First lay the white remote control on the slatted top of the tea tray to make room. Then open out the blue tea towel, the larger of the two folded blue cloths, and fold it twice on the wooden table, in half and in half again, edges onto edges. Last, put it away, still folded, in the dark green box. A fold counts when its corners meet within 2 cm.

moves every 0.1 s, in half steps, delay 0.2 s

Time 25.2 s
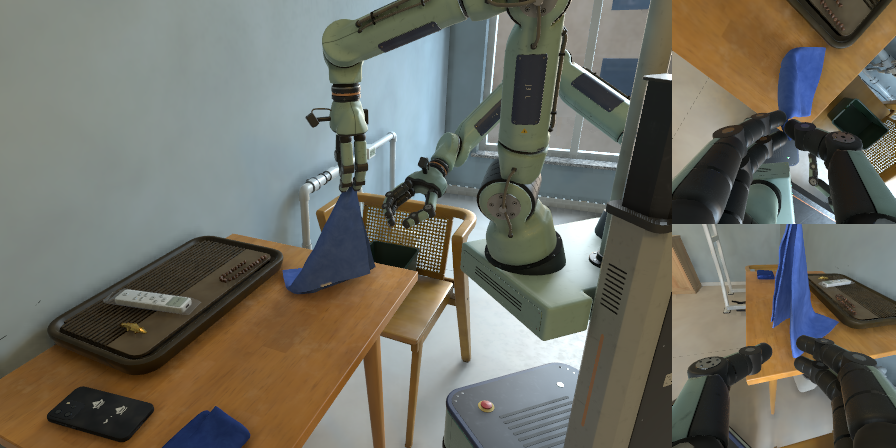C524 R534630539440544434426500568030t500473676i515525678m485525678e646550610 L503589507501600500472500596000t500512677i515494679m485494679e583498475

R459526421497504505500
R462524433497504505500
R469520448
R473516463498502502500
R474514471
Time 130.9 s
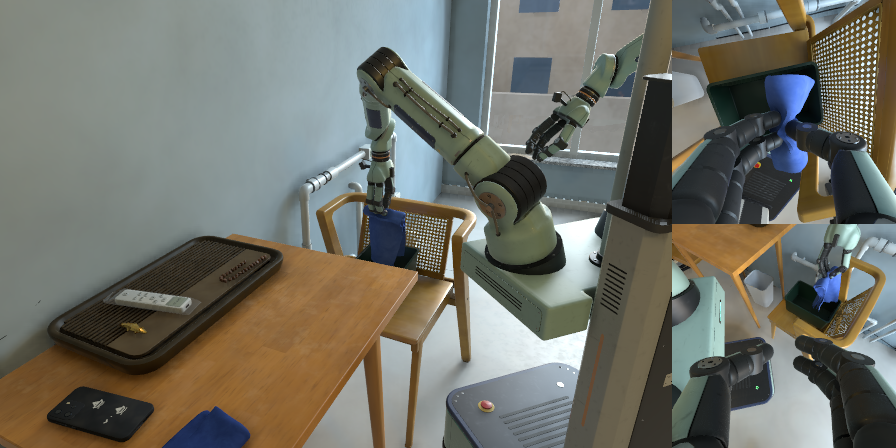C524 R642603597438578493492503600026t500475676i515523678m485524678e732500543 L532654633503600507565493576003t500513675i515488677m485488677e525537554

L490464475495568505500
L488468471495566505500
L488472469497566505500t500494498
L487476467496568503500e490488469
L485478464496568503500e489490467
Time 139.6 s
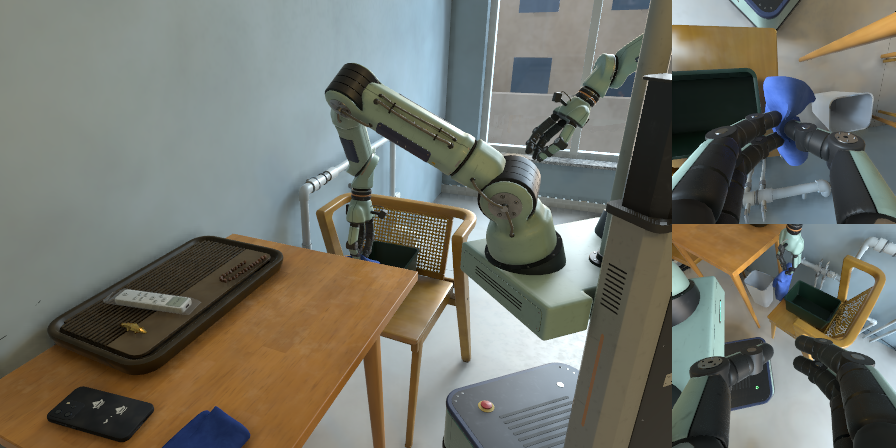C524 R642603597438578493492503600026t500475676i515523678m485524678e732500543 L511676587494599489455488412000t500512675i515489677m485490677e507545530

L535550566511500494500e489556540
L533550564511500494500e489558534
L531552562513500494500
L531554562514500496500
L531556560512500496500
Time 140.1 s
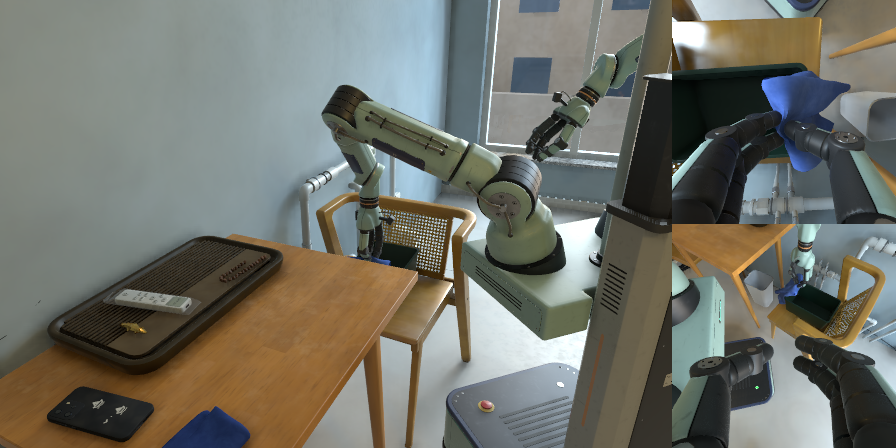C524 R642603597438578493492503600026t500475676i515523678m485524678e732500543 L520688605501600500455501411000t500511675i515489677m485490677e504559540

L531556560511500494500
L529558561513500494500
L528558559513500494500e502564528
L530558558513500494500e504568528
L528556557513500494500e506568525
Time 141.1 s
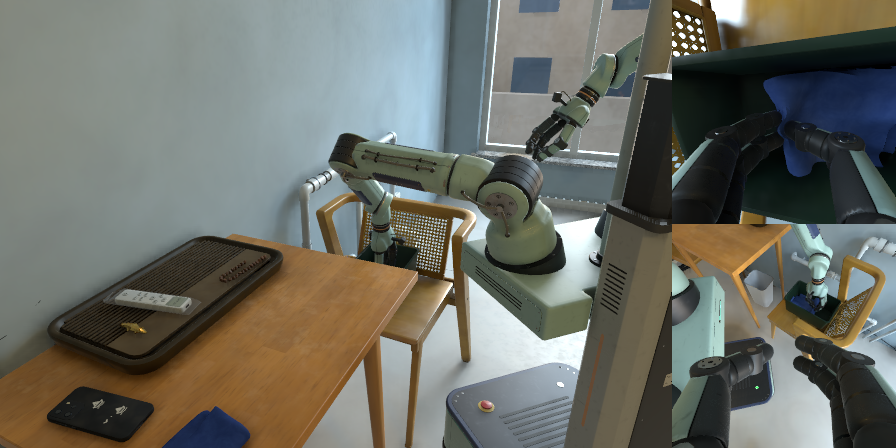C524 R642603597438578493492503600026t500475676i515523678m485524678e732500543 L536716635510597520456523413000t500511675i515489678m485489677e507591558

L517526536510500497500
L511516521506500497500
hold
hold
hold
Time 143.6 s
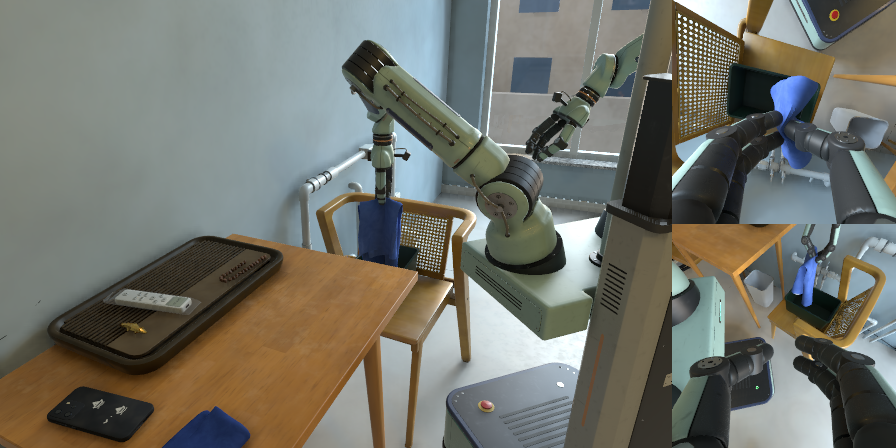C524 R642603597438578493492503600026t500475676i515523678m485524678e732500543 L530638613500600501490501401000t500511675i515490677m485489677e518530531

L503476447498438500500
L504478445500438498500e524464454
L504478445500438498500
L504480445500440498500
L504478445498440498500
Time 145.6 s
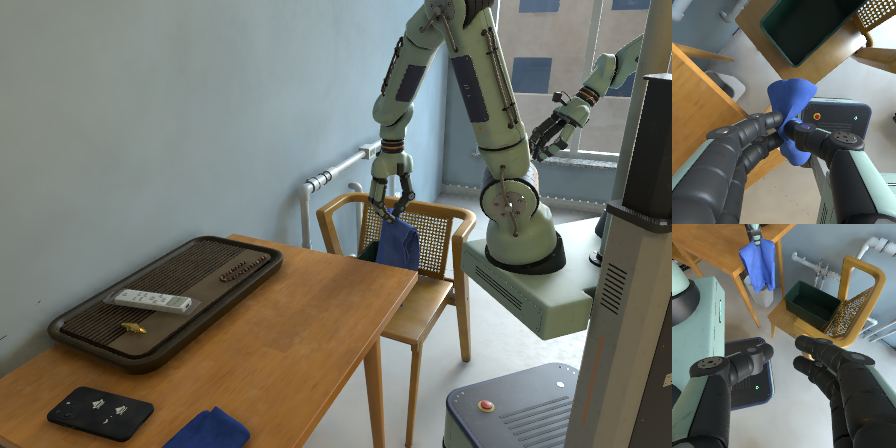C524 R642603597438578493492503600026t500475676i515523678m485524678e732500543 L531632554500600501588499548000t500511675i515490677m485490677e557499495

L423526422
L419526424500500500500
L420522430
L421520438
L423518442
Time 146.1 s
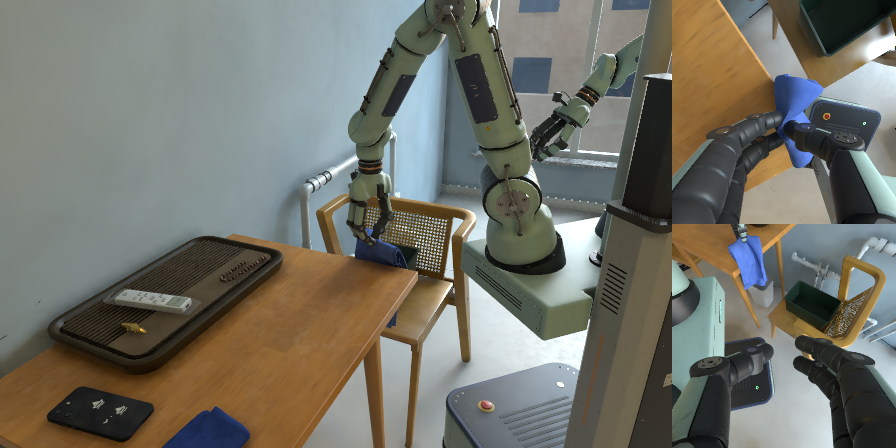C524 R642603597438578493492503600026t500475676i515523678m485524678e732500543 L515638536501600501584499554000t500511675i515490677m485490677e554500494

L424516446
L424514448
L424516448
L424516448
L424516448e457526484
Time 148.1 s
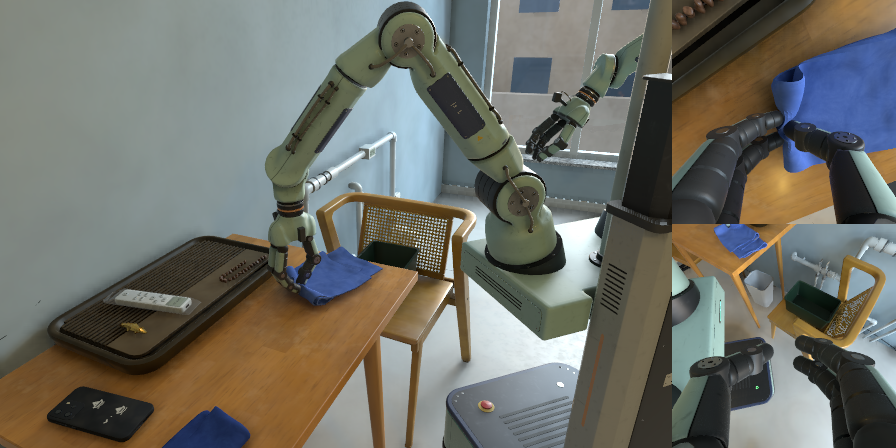C524 R642603597438578493492503600026t500475676i515523678m485524678e732500543 L471648500500600500579500561000t500511675i515490677m485490677e531513489

L543500450500466500500
L541502458500470500500
L534502467500474500500
L522502481
L507500493500494500500
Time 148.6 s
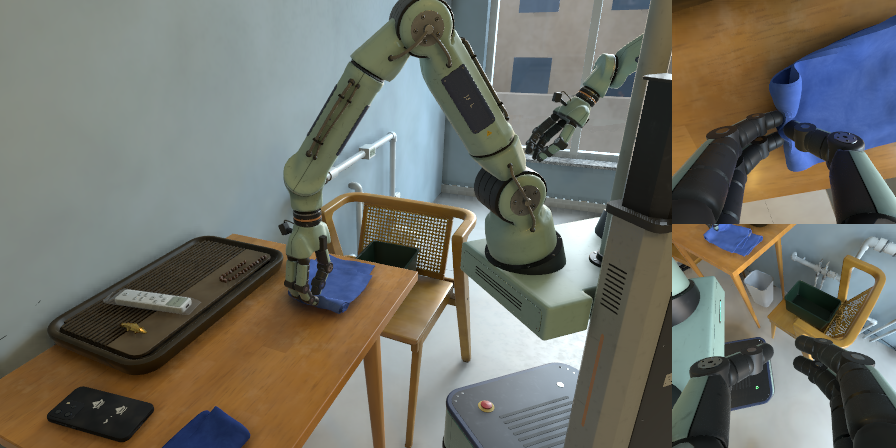C524 R642603597438578493492503600026t500475676i515523678m485524678e732500543 L482648486499600500556500583000t500511675i515490677m485490677e538509487

L502500500
hold
hold
hold
L498502500500514498500
L498504500500526498500
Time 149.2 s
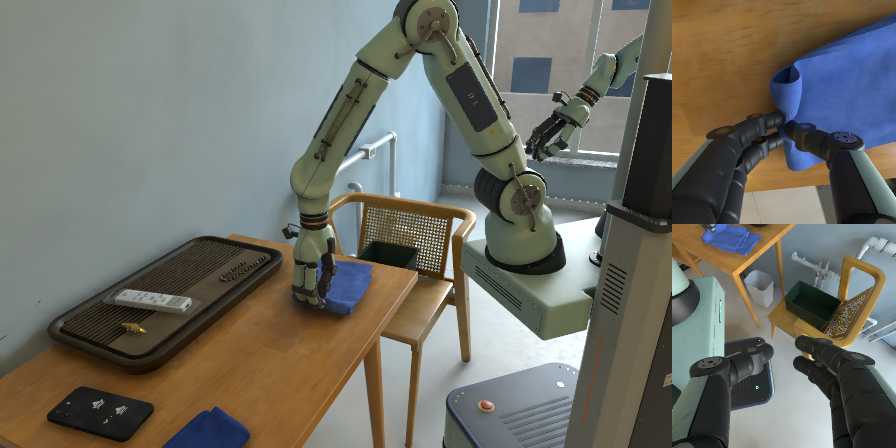C524 R642603597438578493492503600026t500475676i515523678m485524678e732500543 L484648485499600500551500586000t500511675i515490677m485490677e539508487

L498504500498530498500
L498504502498526500500
L500502502500516500500
hold
hold
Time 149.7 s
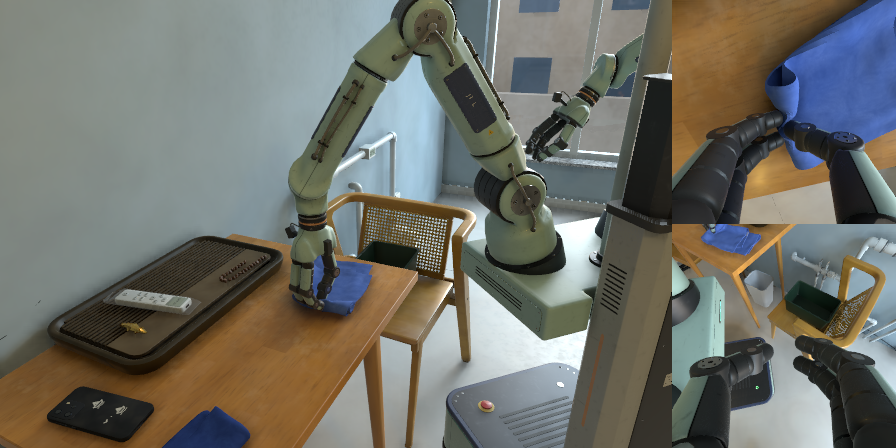C524 R642603597438578493492503600026t500475676i515523678m485524678e732500543 L484649485500600499567500575000t500511675i515490677m485490677e538509487

hold
Lt500496498i500504498m500502498
Lt500504500i500496500m500495500
Lt500513502i500488501m500487501
Lt500516502i500485501m500485502
Li500488501
hold
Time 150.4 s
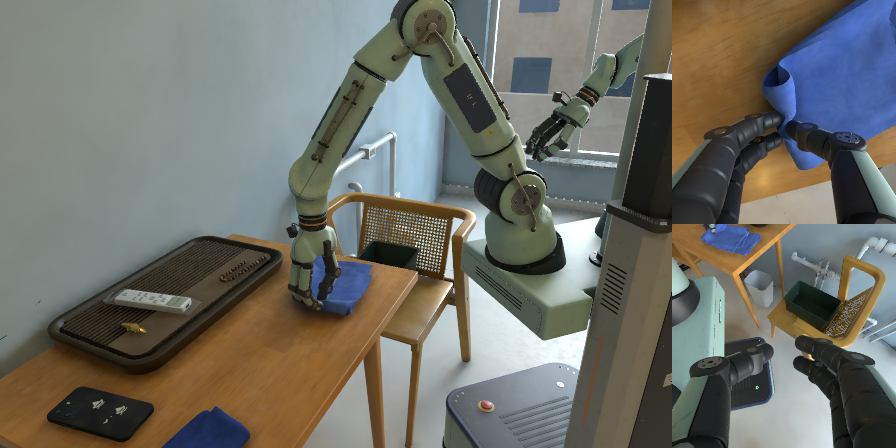C524 R642603597438578493492503600026t500475676i515523678m485524678e732500543 L484649485500600500568500573013t500518676i515483678m485482677e538509487

Li500498500m500498500
hold
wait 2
L500470500
L501444504
L512438527500490500500
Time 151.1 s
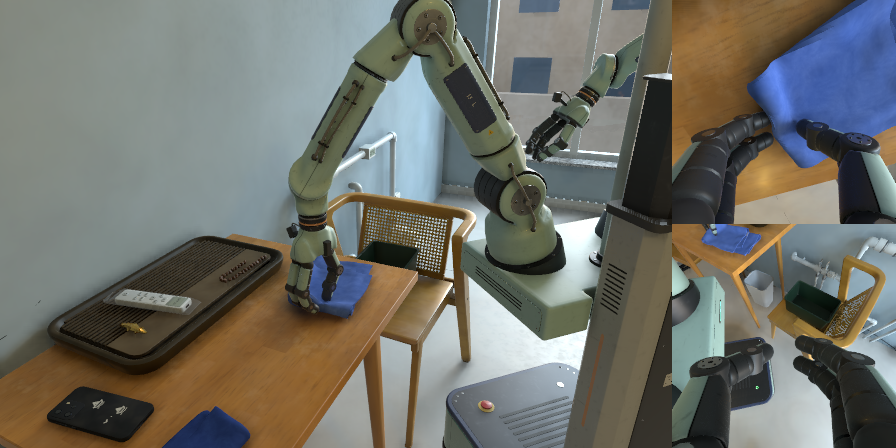C524 R642603597438578493492503600026t500475676i515523678m485524678e732500543 L484649485501600500568500573031t500527677i515474678m485474678e539508487

L524454553500478500500
L533472576500468500500
L538486586500464500500
L535494576502470500500
L526498557502478500500
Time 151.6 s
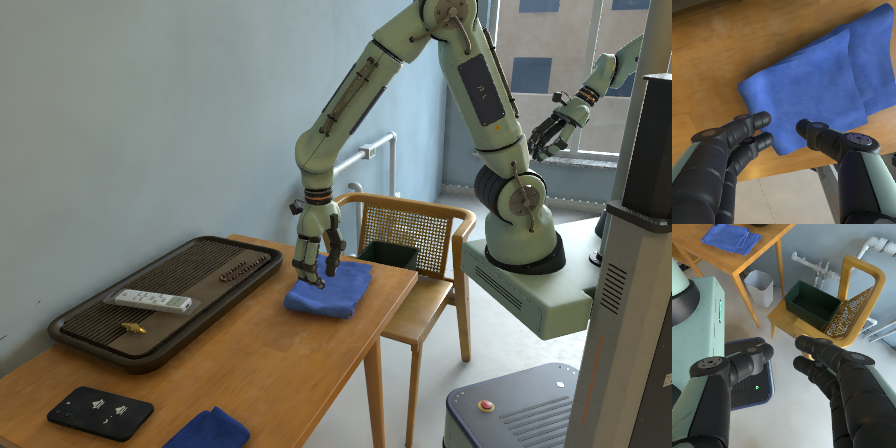C524 R642603597438578493492503600026t500475676i515523678m485524678e732500543 L489637497500600499555501583031t500527677i515474678m485474678e550502491

L514498530502486500500
L506500511
hold
hold
hold
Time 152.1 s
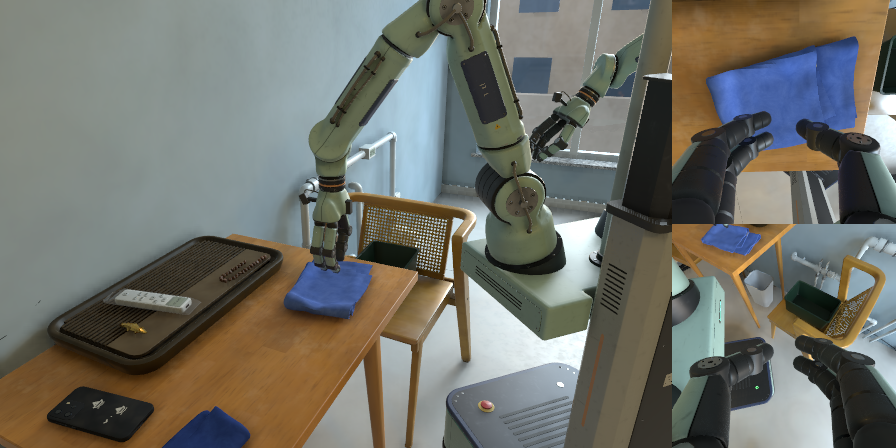C524 R642603597438578493492503600026t500475676i515523678m485524678e732500543 L494636507499600500543500591031t500527677i515474678m485474678e552501492

L495512519500490500500
L489526536500480500500
L485536549500472498500
L485540549500472498500
L489542536500480500500
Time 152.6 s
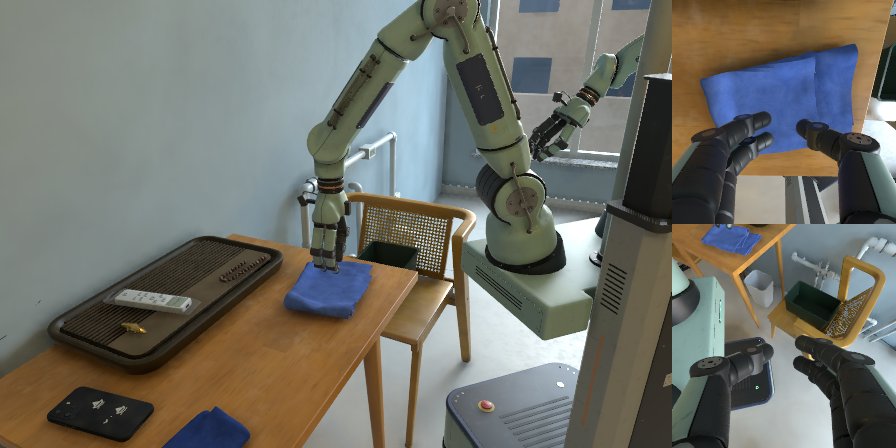C524 R642603597438578493492503600026t500475676i515523678m485524678e732500543 L492639510500600500536500593031t500527677i515474678m485474678e548503492

L494540517
L499524504
hold
hold
L502500500
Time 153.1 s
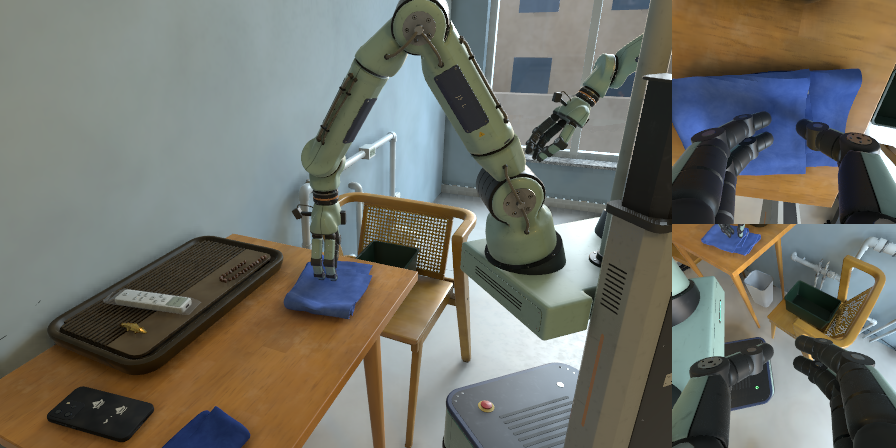C524 R642603597438578493492503600026t500475676i515523678m485524678e732500543 L490649517501600500523500597031t500527677i515474678m485474678e538508493

L500506500
L500510500
L500512500e489508493
L500510500
L500510498
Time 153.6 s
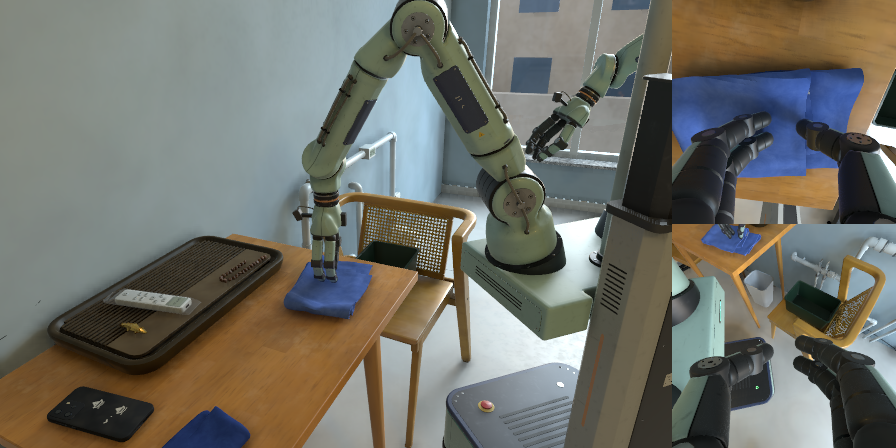C524 R642603597438578493492503600026t500475676i515523678m485524678e732500543 L490650517500600500523500597031t500527677i515474678m485474678e537509493

L500512500
L500498500
L500496500
hold
hold
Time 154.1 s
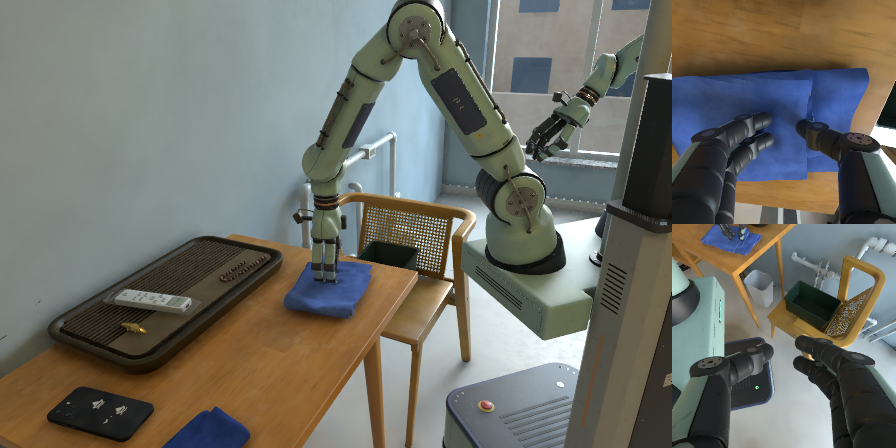C524 R642603597438578493492503600026t500475676i515523678m485524678e732500543 L490651517500600500523500597030t500527676i515475678m485475678e536510492

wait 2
Lt500498500i500501500m500501500
Lt500495500i500504500m500505500
hold
L500502500t500495500i500504500m500505500
Lt500495500i500504500m500505500
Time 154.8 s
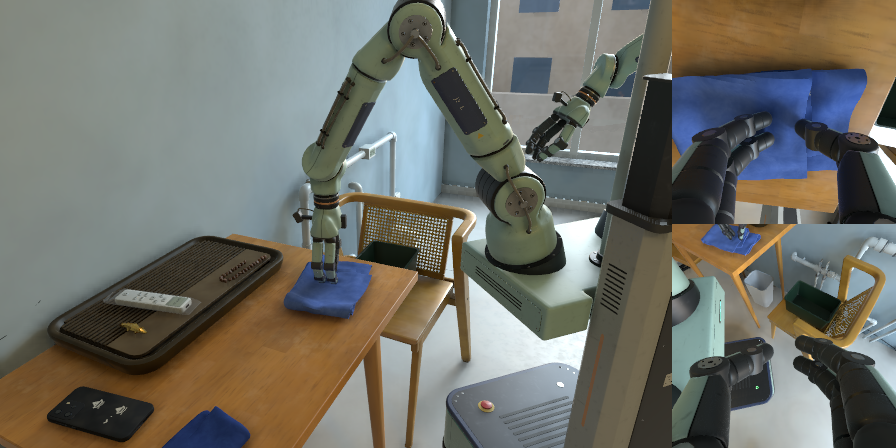C524 R642603597438578493492503600026t500475676i515523678m485524678e732500543 L490651517500600500523500597026t500525677i515476678m485477678e536510492

Lt500495500i500504500m500505500
Lt500495500i500505500m500505500
Lt500495500i500505500m500506500
Lt500494500i500505500m500506500
Lt500494500i500505500m500506500
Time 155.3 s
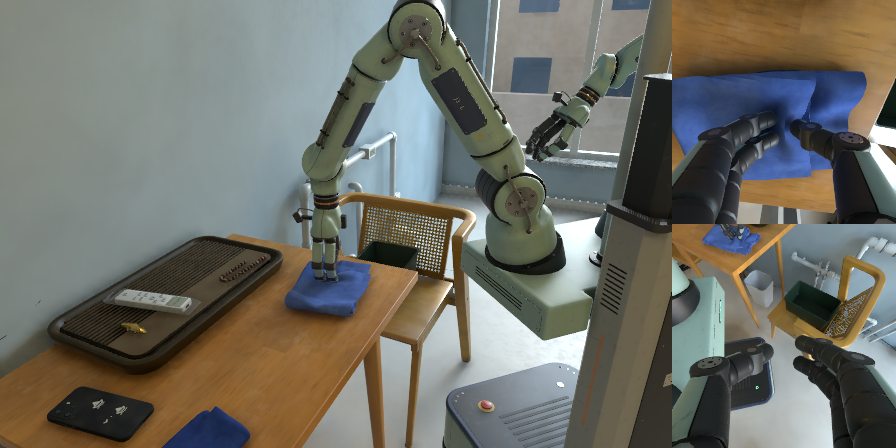C524 R642603597438578493492503600026t500475676i515523678m485524678e732500543 L490651517500600500523500597014t500518677i515482678m485482678e536510492

Lt500494500i500505500m500506500
Lt500493499i500506499m500507499
Lt500498499i500507499m500508499
L500502500m500505499
Li500506500m500503499
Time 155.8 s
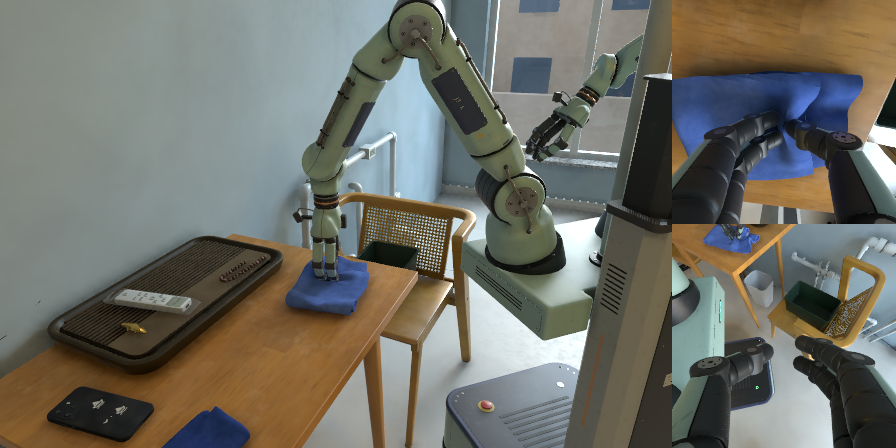C524 R642603597438578493492503600026t500475676i515523678m485524678e732500543 L490651517500600500523500597004t500514678i515487679m485488680e536510492

Li500507500
Li500507499
Li500509499
L500502502t500493498i500506497m500506498
Lt500489496i500508496m500509497
Lt500486495i500510495m500511496
L500502500
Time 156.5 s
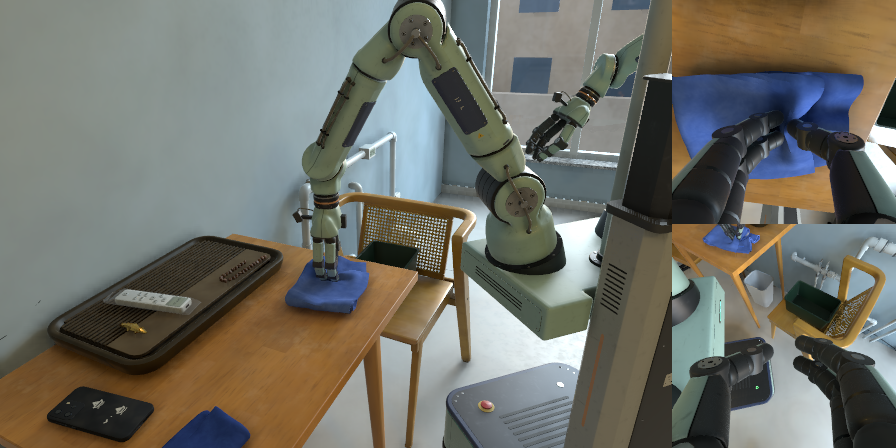C524 R642603597438578493492503600026t500475676i515523678m485524678e732500543 L490651517500600500523500597003t500515678i515491680m485489679e536509492

Lt500488495
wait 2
R476500485498498498500 L499482490502500500500
R449500469497498496500 L495460477506500499500
R423502454497496494500 L491440463508500499500
R412502448497496496500 L490432457510500499500
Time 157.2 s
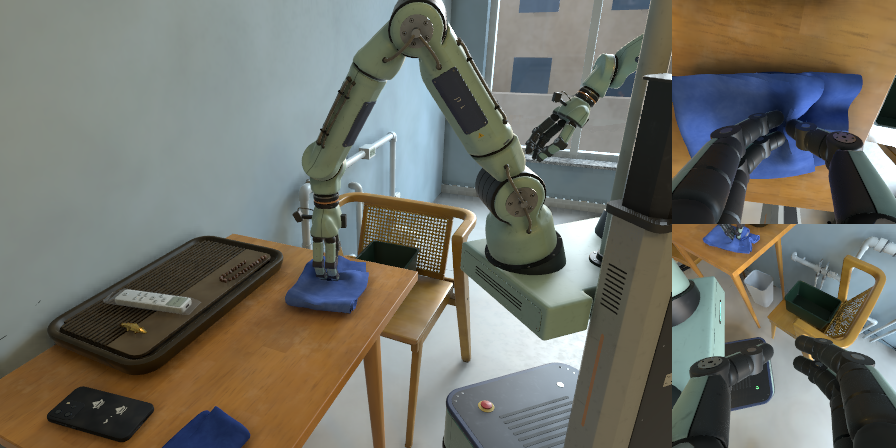C524 R641603596438578492492504600026t500475676i515523678m485524678e731500544 L490649517500600501523499597000t500513677i515491679m485491679e537509492

R417502453504492497500 L490442459512500496500
R432502461510486501500 L491458463510500497500
R445502469518478501500 L494474469508500497500
R454502474522474501500 L494480473508500497500m500509496
R457502478522470499500 L494484475508500497500
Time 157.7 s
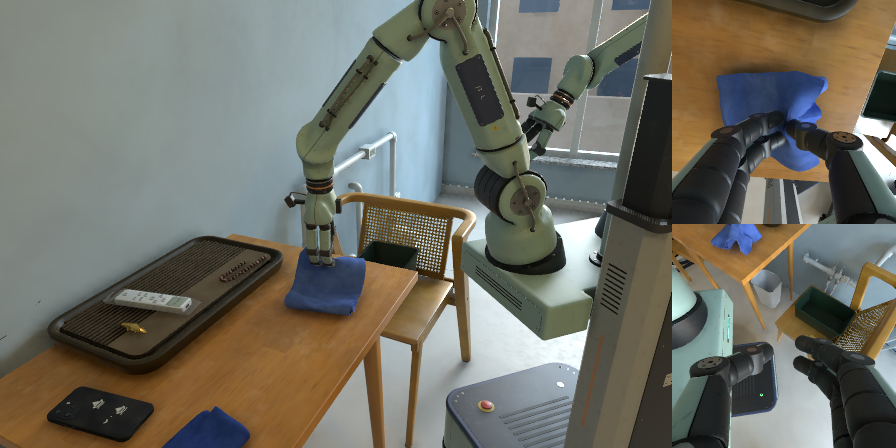C524 R619604583442581490483501599026t500475676i515523678m485524678e723499552 L488634506502600510523490597000t500513678i515491679m485491679e549503491

R457504478522468497500 L492486473508500499500
R455504480522468495500 L492488475506500499500
R455504478522468495500 L494488475506500497500
R457504478520468495500 L494486473508500497500
R457504478520468495500 L494488471508500499500
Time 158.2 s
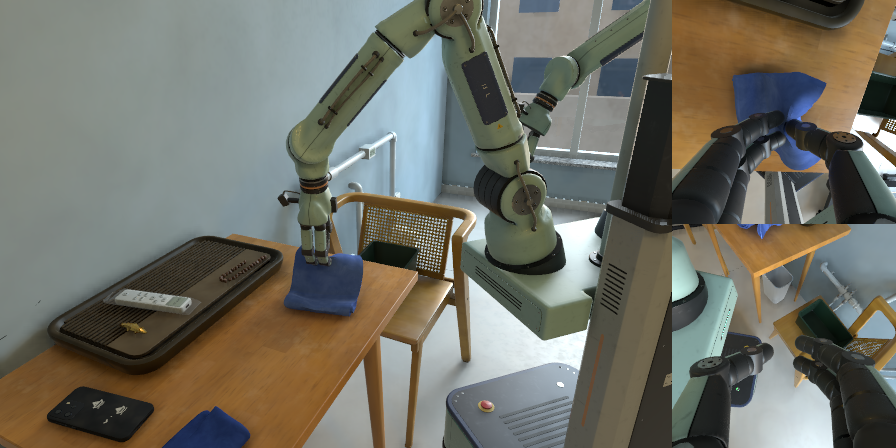C524 R609604578447584491459484590026t500475676i515523678m485524678e716498557 L486631500503599516522484596000t500513678i515491679m485491678e550502490

R457504478519468493500 L494488471508500499500
R457504480521468493500 L494488473506500499500
R455504480522468495500 L494490473506500497500
R457504478520468495500 L494490473508500497500
R457504478519468493500 L494492471508500499500
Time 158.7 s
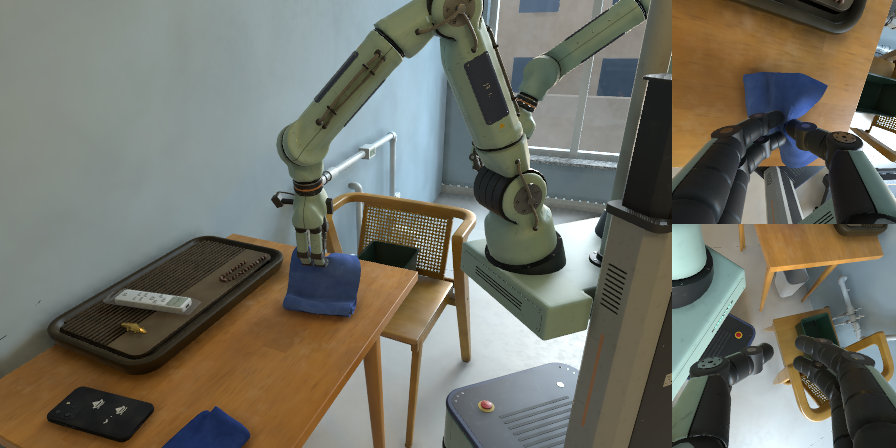C524 R598606573454589492434473570026t500475676i515523678m485524678e704498563 L484627493505598522522478595000t500513678i515492679m485492678e549503489

R457504478521468493500 L494492471508500499500
R457504478522468495500 L494494473508500497500
R457504478520468495500 L494494473508500497500
R457506478520468495500 L494496473506500499500
R454508476519470493500 L494498471506500499500
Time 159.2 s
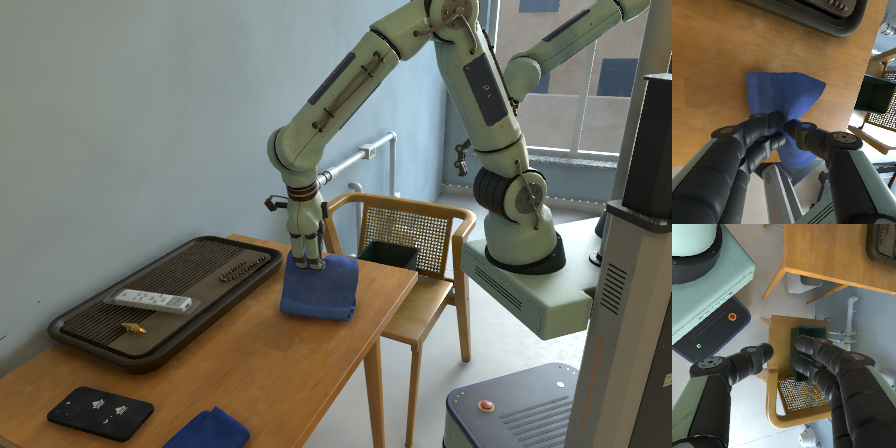C524 R586607567461592496416466542026t500475676i515523678m485524678e690498565 L483625486506596528522471593000t500513678i515492679m485492678e546505487

R446512471515478492500 L493500465510500497500
R433516467509486491500 L490502455512500496500
R416522459503496490500 L486506445514500496500
R405528455501502490500 L486510441516500498500
R400532451498506488500 L485518435516500498500
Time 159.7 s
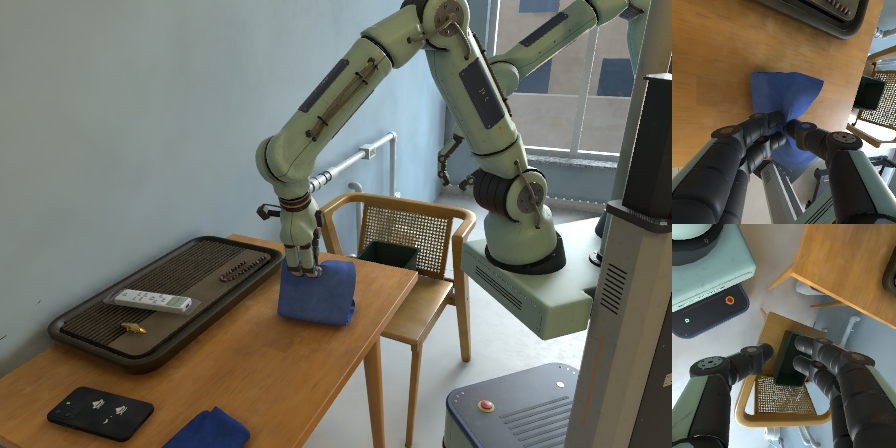C524 R571610559469595501406470517026t500475676i515523678m485524678e667502563 L481625476509593536521463590000t500513678i515492679m485492678e539509481

R400532449498506488500 L485524435516500496500e456546446
R400532451498506488500 L487526437516500496500
R400532451499504490500 L487526437518498496500
R407534454499504490500 L488530443516500498500
R413536457499504490500 L489532449514500498500
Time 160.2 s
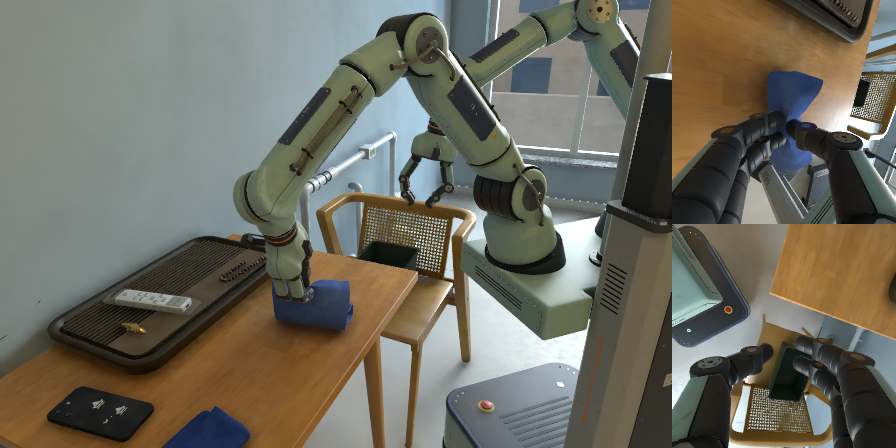C524 R545619547481598501404482522026t500475676i515523678m485524678e636516556 L477630460512586549520450584000t500513677i515492679m485492678e528522468

R426536462500502488500 L492536457
R437534466500502488500 L493540463
R446532471499500490500 L494542469
R450532477499500490500 L494542471
R454532476501500490500 L494540475
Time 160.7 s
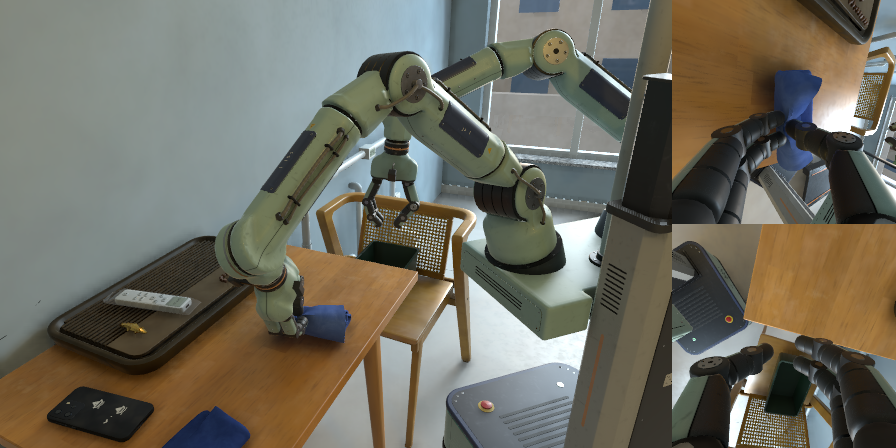C524 R527627537492600500403492524026t500475676i515523678m485524678e617533548 L474638449513582556519443580000t500513678i515492679m485492678e522532459

R459530477501500492500 L495536477
R473518483 L496522484
R489506495
R498500500500500500500
R500500502
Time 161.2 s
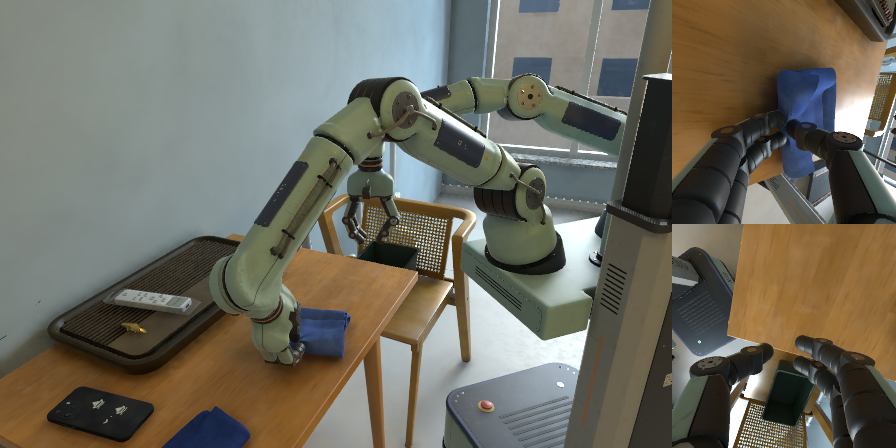C524 R516634532500600500403500524026t500475676i515523678m485524678e604554540 L473648443513582556519443580000t500513677i515492679m485492678e518540454

hold
L502500500
hold
hold
R505496509 L504480518498502500500
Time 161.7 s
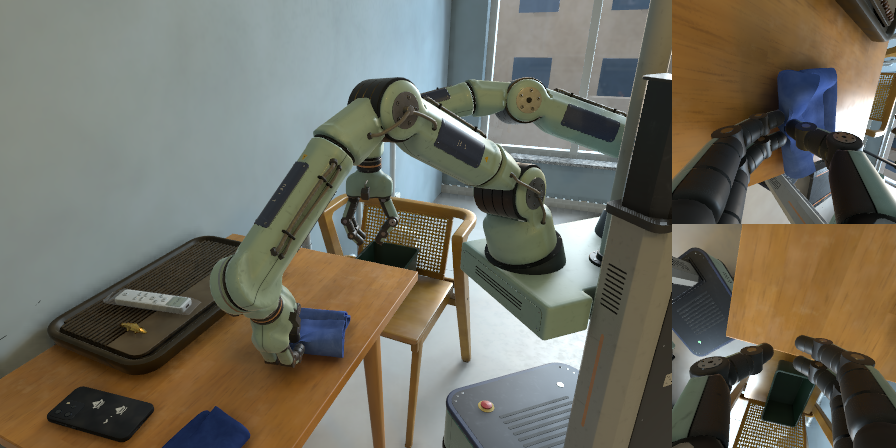C524 R516634532500600500403500524026t500475676i515523678m485524678e604555539 L473647443513582556519443580000t500513677i515492679m485492678e518540454

R513490520 L509456537494502499500
R519484534 L512432559490504499500
R519484538 L516424569490506499500
R517488538494504503500 L518432570492506499500
R517490536489508506500 L517448566494506499500
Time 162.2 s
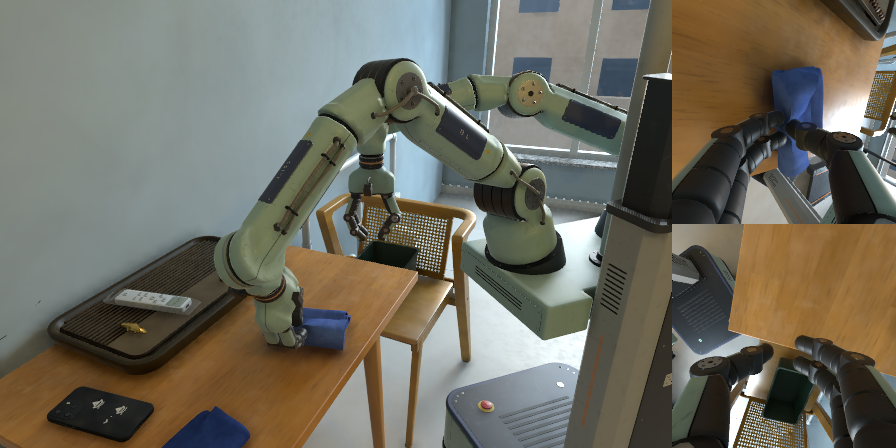C524 R519632536500600500403500524026t500475676i515523678m485524678e607549544 L475638451514585551520447582000t500513677i515492679m485492678e523527464

R517492534481512509500 L517466562496504499500
R514494530473516512500 L516480558498504500500t500488495
R512496529470518514500 L518488558500504500500
R514496528470518514500 L518490558498504500500
R514498528470520514500 L518490558498504500500
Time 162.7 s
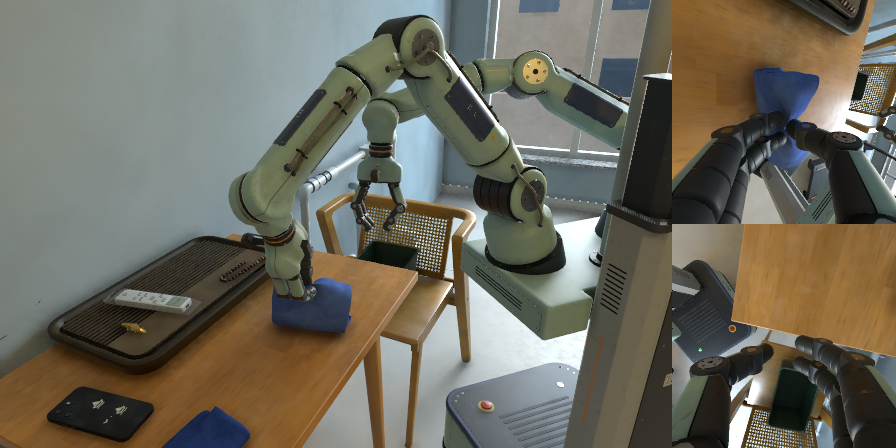C524 R522630545492599486406498534026t500475676i515523678m485524678e615540560 L479628467515587546524451584000t500513677i515492679m485492678e531516475

R512498531468520515500 L518490558498504500500
R512498531468518515500 L518490558500504498500
R514498528469518512500 L516490558498504498500
R514500526471518512500 L518492558498504500500
R511500525475516511500 L525494563500504500500
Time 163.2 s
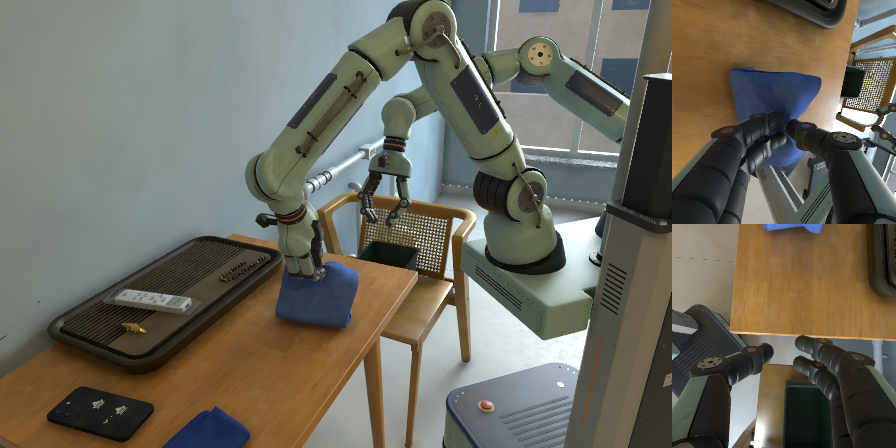C524 R525630551478591465413497548026t500475676i515523678m485524678e624537577 L484626481517588545526452584000t500513677i515492679m485492678e536511480

R507502521485508508500 L535498576500504500500
R504502516494502503500 L543504589500506500500
R504504512498500500500 L548508596500506500500
R504504514 L548508598500506498500
R504504514 L550508598500506498500
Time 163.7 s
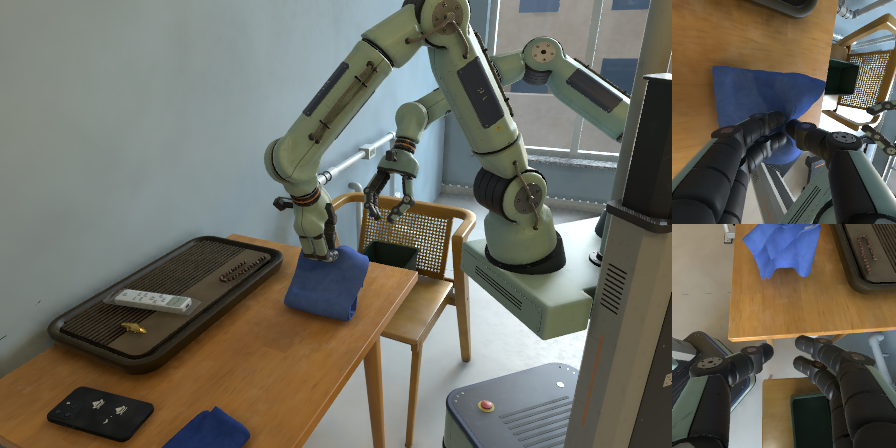C524 R527630556467582453418500557026t500475676i515523678m485524678e632539590 L491625499519588543530453583000t500513677i515492679m485492678e544506486

R502504512 L547510594
R499506506 L538518573502504500500
R494510503 L525526547502504500500
R487514492 L508536513
R483516482 L494542487
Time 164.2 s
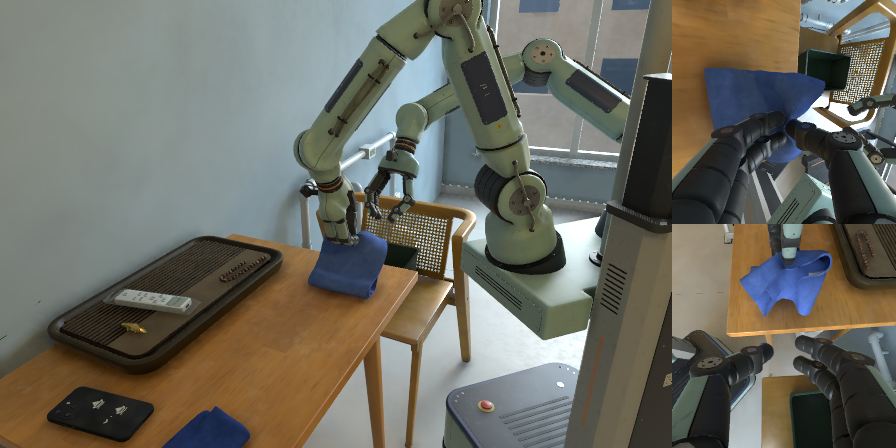C524 R527631559467582453418500558026t500475676i515523678m485524678e632541592 L504629524522588542533453582000t500513677i515492679m485492678e549503490

R478516473 L486542470
R475518467 L481538464
R477516465 L481532466
R480512470 L485528468e475518483
R489508481 L493518481
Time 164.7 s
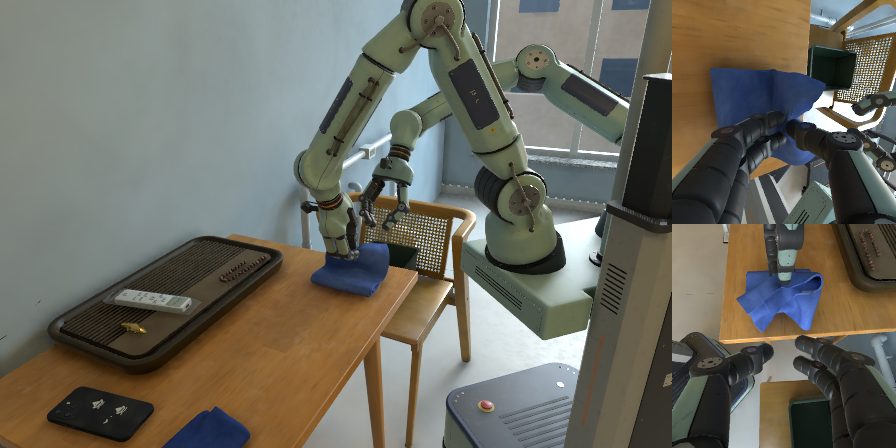C524 R523635554467582453418500557026t500475676i515523678m485524678e628544589 L502638521522588542534452581000t500513677i515492679m485492678e541507488

hold
hold
R500498500 L500498500
hold
hold
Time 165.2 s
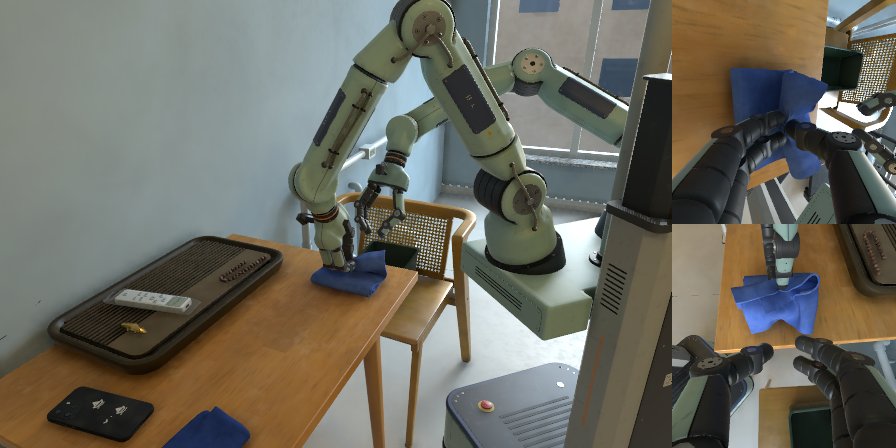C524 R520637550467582453418500558026t500475676i515523678m485524678e625545586 L500642517522588542534453581000t500513677i515492679m485492678e537510486

hold
hold
hold
R502504473
R503510445
R503514421 L500500500
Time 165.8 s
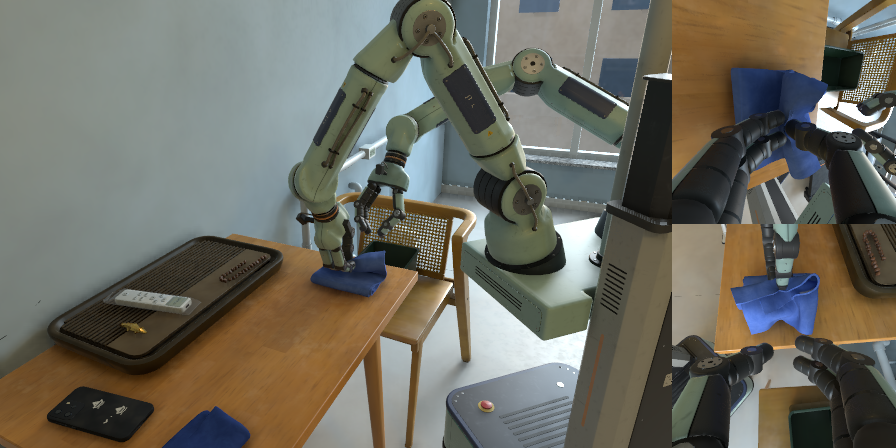C524 R520637550467582453418500558026t500475676i515523678m485524678e625545586 L500642516522588542534453581000t500513677i515492679m485492678e537509486

R501514417
R501518417
R500526425
R496534442
R495536460
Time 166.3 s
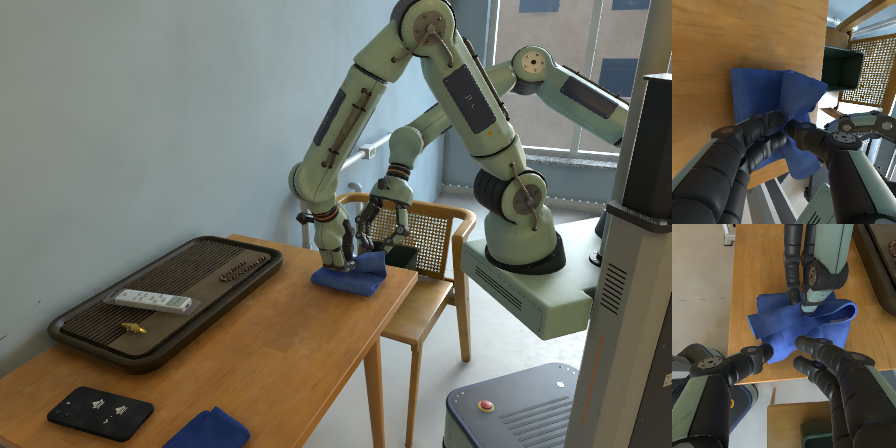C524 R520641530467582453418500557026t500475676i515523678m485524678e621543578 L500642516522588542534453581000t500513677i515492679m485492678e537509486

R497524480
R499508494
hold
hold
hold
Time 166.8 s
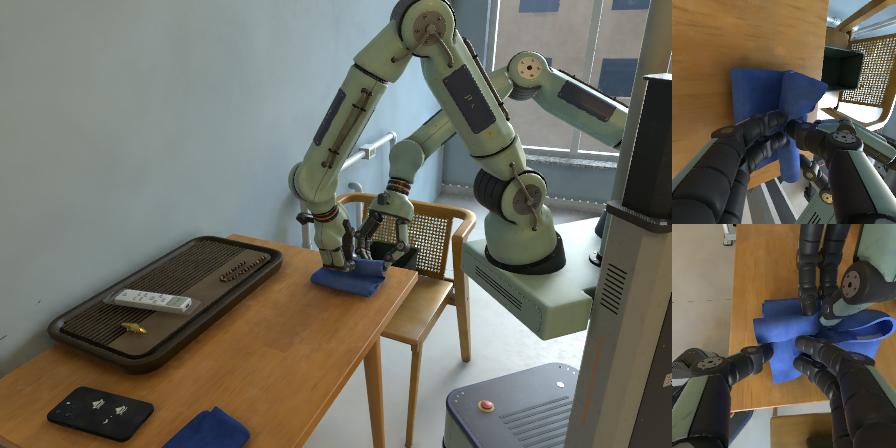C524 R519647523467582453418500558026t500475676i515523678m485524678e617546574 L500642516522588542534453581000t500513677i515492679m485492678e537509486

R500502500i500500501
R500508500
R500512500
R500512500
R500512500
R500512500
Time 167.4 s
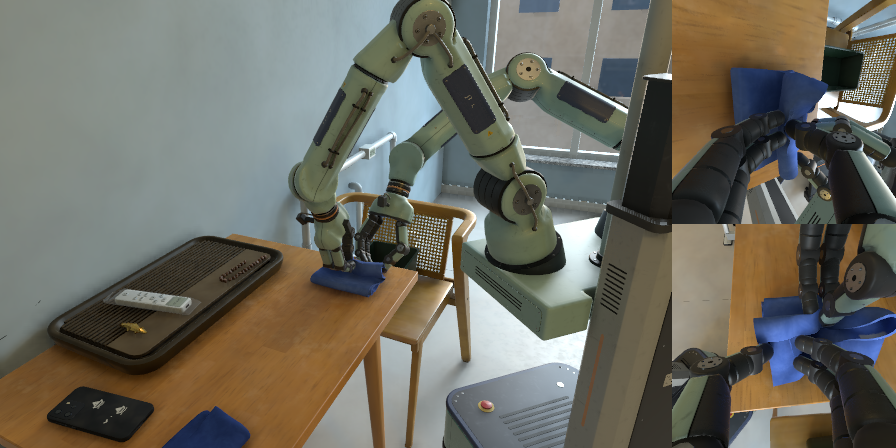C524 R519648523467582453418500558026t500475676i515523678m485524678e617547574 L500642516522588542534453581000t500513677i515492679m485492678e537509486

R502514500
R502514500i500501500
R500500500500500500500
hold
hold
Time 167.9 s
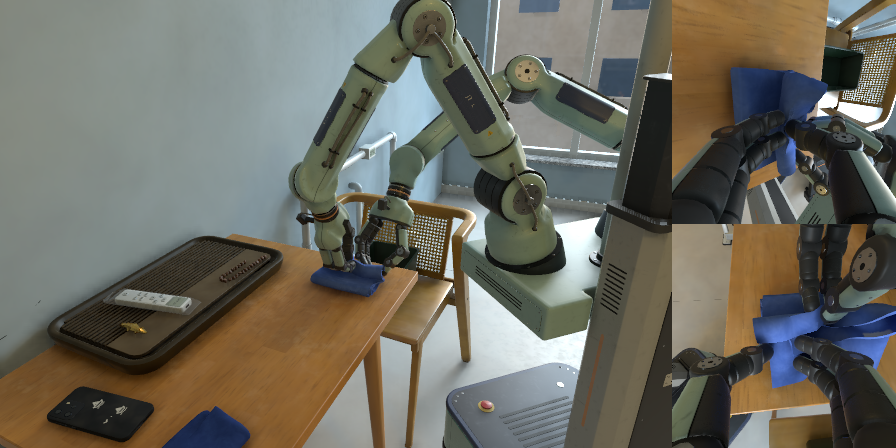C524 R519650523466581453418499558026t500475676i515523678m485524678e616548575 L500642516522588542534453581000t500513677i515492679m485492678e537509486

Rm500499500
Rt500501500
Ri500502500
hold
R502502498500500498500m500501500 L497492494
L492482483498500502500
L487472476496500503500
Ri500501501 L486468474496502503500
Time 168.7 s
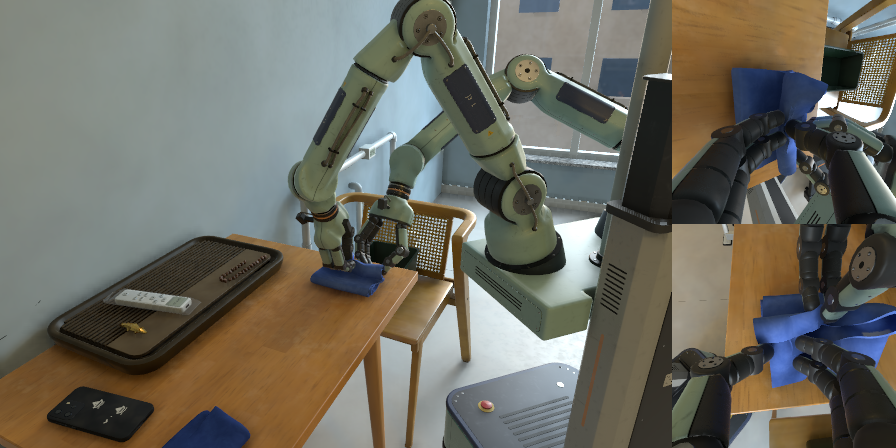C524 R519650523466581453418499558025t500476676i515524677m485523678e616548575 L500641516522588542534453581000t500513677i515492679m485492678e538509486

Rt500499500 L486468474496502503500
Ri500499500 L486470472496502503500
L488470473
L489472475496500501500
Ri500499500 L492480483
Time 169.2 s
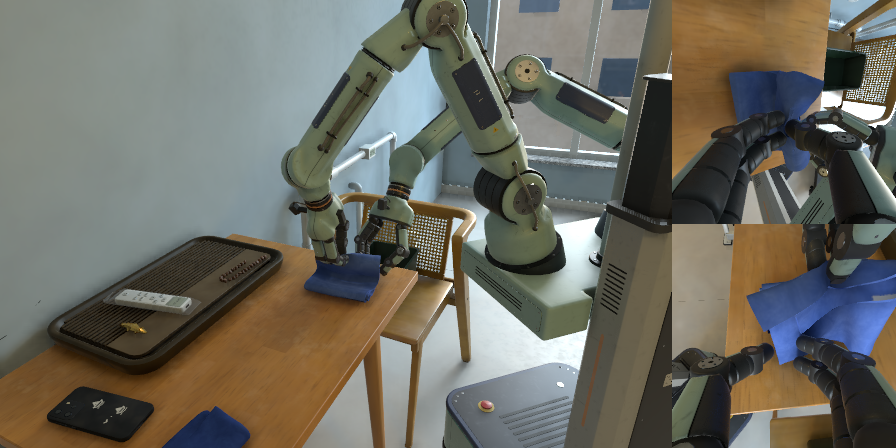C524 R519650522467582453418500558027t500475676i515525678m485524678e616548575 L496634509520590539536456582000t500513677i515492679m485493678e542506487

hold
hold
hold
hold
hold
